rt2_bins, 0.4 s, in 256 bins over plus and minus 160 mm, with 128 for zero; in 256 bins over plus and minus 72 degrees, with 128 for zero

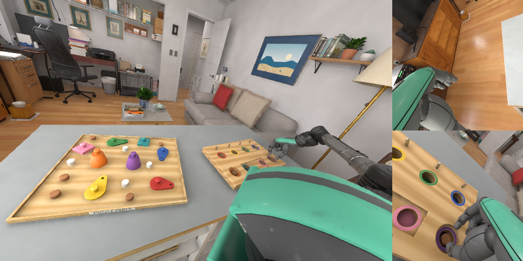R 89 -820 57, 1 -1 -100, 89 -46 1, 14, tips 15 26 124, 15 67 126, 6 43 71, -10 40 63, -21 39 58. L 447 220 385, 0 0 -100, -100 0 0, 96, tips 15 12 123, 21 -106 124, 4 -106 125, -13 -107 122, -28 -104 102. Base. Head -55 20. Camera 179 -77 414, 43 -77 -47, -79 -57 21

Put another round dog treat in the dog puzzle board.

0 173 163 159 128 128 143 217 128 128 128 128 128 128 128 128 130 128 128 129 128 128 130 128 128 128 128 128 128 0 128 128 128 128 128 128 128 128 128 128 128 128 128 128 128 128 128 128 128 128
